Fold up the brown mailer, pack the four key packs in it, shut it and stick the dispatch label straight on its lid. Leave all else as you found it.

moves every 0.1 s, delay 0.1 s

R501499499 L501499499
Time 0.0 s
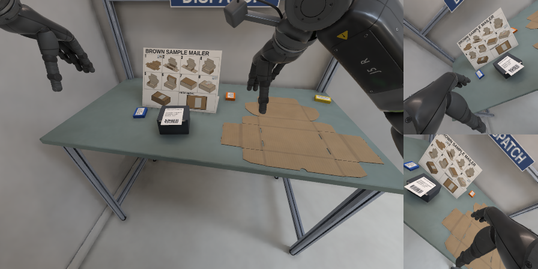C541 R534547341500600500503500600096t515488623i521606624m504606625r487607622l472604602e595544294 L424536344500600500497500400096t515512623i521394624m504394625r487393622l472396602e390550286 E502532

E490502
E464507
E430515
E401521
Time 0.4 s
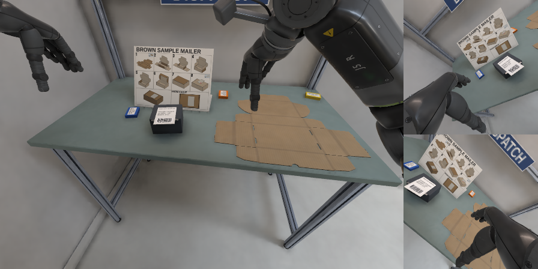C542 R520547344500600500491500600096t515488623i521606624m504606625r487607622l472604602e586543305 L410536335500600500509500400096t515512623i521394624m504394625r487393622l472396602e384549273 E495534

E387524
E394522
E419517
hold
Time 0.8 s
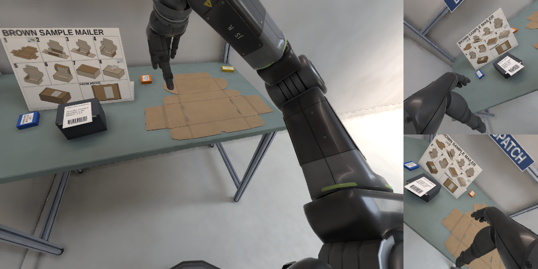C546 R473545343500600500453500588096t515488623i521606624m504606625r487607622l472604602e549542333 L376534291500600500548500412096t515512623i521394624m504394625r487393622l472396602e376548224 E472539

hold
hold
hold
hold
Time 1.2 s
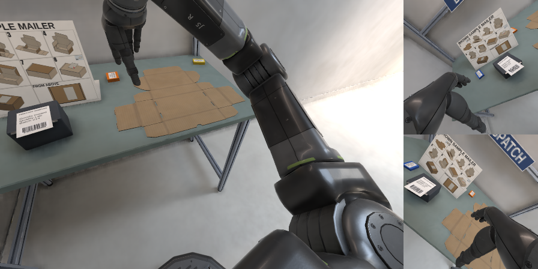C547 R460545339500600500443500582096t515488623i521606624m504606625r487607622l472604602e537541338 L369534277500600500557500418096t515512623i521394624m504394625r487393622l472396602e377547210 E466540

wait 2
E503493
E510472
E519446
E525430
E523436
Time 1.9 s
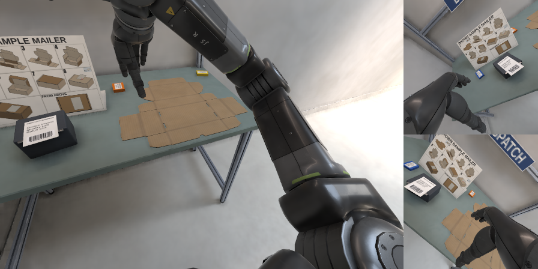C539 R466548340500600500447500585096t515488623i521606624m504606625r487607622l472604602e542544335 L372537282500600500553500415096t515512623i521394624m504394625r487393622l472396602e377550215 E468533

hold
hold
hold
hold
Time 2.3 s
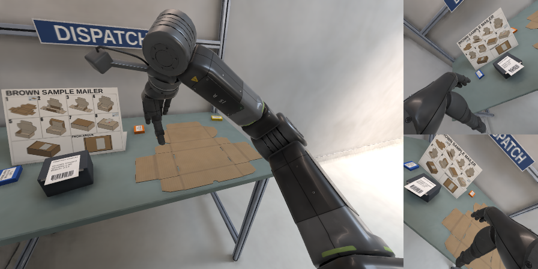C530 R473552341500600500452500588096t515488623i521606624m504606625r487607622l472604602e549548331 L376540289500600500548500412096t515512623i521394624m504394625r487393622l472396602e376554222 E472523

hold
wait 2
R501497499 L502496499
R502490498e506485497 L502490498e502493499
R502481497501500501500e511471493 L502481497501500501500e504484498
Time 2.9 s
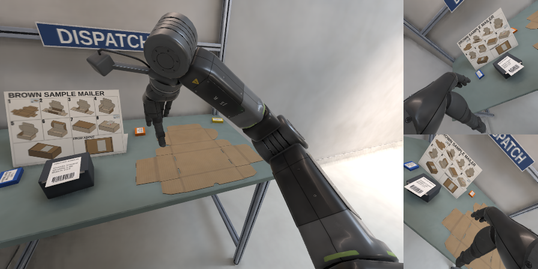C529 R473551341500600500452500588096t515488623i521606624m504606625r487607622l472604602e549548331 L376540289500600500547500412096t515512623i521394624m504394625r487393622l472396602e376554222 E472522

R503473497e512463490 L503473497e506478499
R503471498e509463490 L503470498e507475502
R502472500e506465491 L502472500e507475504
R500478501e504472493 L500478501e506480503
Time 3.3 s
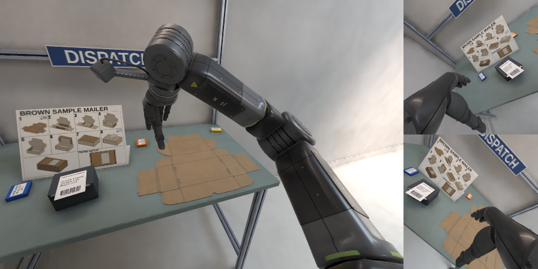C527 R471551346500600501452499588096t515488623i521606624m504606625r487607622l472604602e550542333 L373539294499600501548501412096t515512623i521394624m504394625r487393622l472396602e376555229 E472522

R500479502e503473494 L500479501e505481502
R500480501e503474494 L500479501e505480501
R501483500500500500500e504476495 L501483500500500500500e504483500
R501490500e504482496 L501490500e502488498
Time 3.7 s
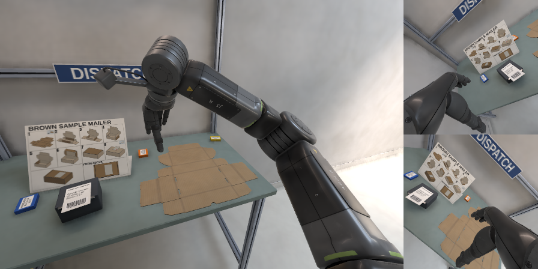C525 R468553350500600500452499588096t515488623i521606624m504606625r487607622l472604602e550543334 L371541298500600501548501412096t515512623i521394624m504394625r487393622l472396602e376557232 E472522

R501497500e503491498 L501497501499500500500e501496499
hold
R501498500500500500500 L501498500500500500500
hold
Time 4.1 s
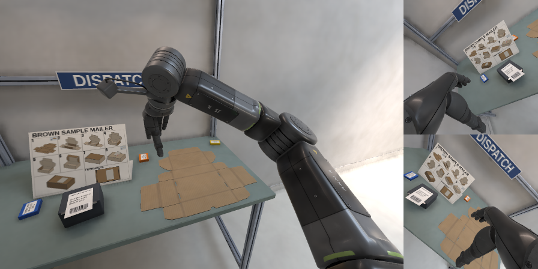C525 R467555352500600500452500588096t515488623i521606624m504606625r487607622l472604602e550541334 L370544300500600500548500412096t515512623i521394624m504394625r487393622l472396602e376558233 E472522

hold
hold
R501499498499500501500
R499500496497500503500
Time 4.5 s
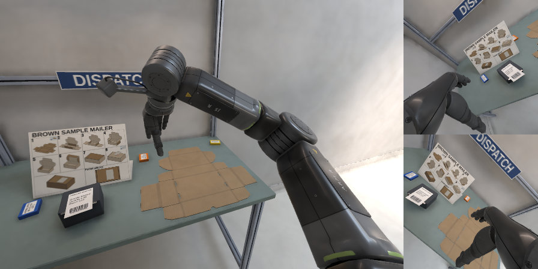C525 R467555351500600500452500588096t515488623i521606624m504606625r487607622l472604602e550541335 L370543300500600500548500412096t515512623i521394624m504394625r487393622l472396602e376558233 E472522

R497501494495500504500e503500500
R495502491493500506500e506497499
R494502487491500508500e506497499
R493502484488501509500e506501500 L502499499
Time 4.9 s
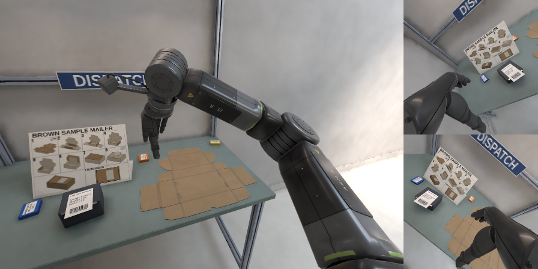C525 R465556347492599490452505588096t515488623i521606624m504606625r487607622l472604602e552541334 L370544300500600500548500412096t515512623i521394624m504394625r487393622l472396602e376558233 E472522

R492501481486502511500e507501500
R491500478483503512500e510499499
R490498476480503513500e512497498
R490495473476504514500e513498498
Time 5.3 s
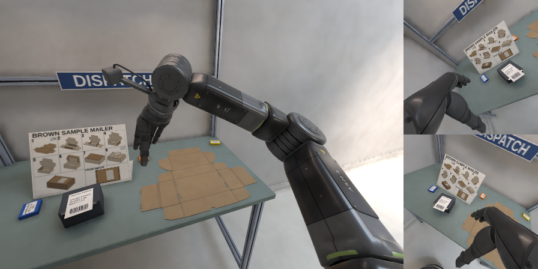C525 R460557339477593470453516587096t515488623i521606624m504606625r487607622l472604602e555541334 L370544300500600500548500412096t515512623i521394624m504394625r487393622l472396602e376558233 E472522

R490491471473506515500e514499498
R491486470470508515500e514500498
R492482471466510515500e515501498
R493477473462512515500e516499497
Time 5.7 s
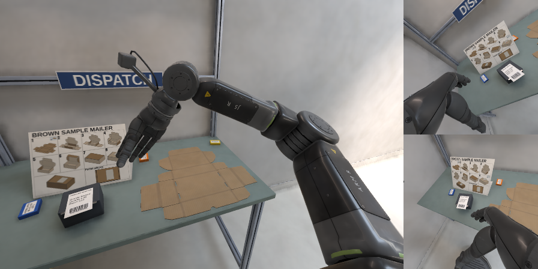C525 R455551326455567440456541579096t515488623i521606624m504606625r487607622l472604602e560540333 L370543300500600500548500412096t515512623i521394624m504394625r487393622l472396602e376558233 E472522

R494471477458513514500e517501497
R496465483455514514500e517500496
R498462490452515512500e517501496
R501459499448517511500e519501495
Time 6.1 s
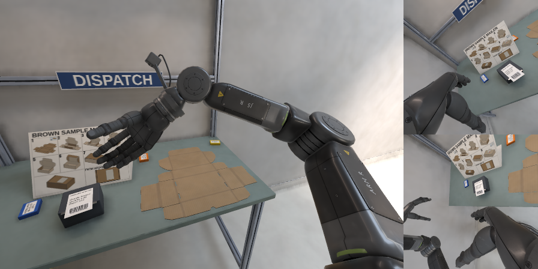C525 R451537317433512426457575551096t515488623i521606624m504606625r487607622l472604602e567540332 L370544300500600500548500412096t515512623i521394624m504394625r487393622l472396602e376558233 E472522

R503458509446517510500e519502495
R506460520444518510500e520502494
R509465531443518509500e519503494
R512472540442518509500e518504494
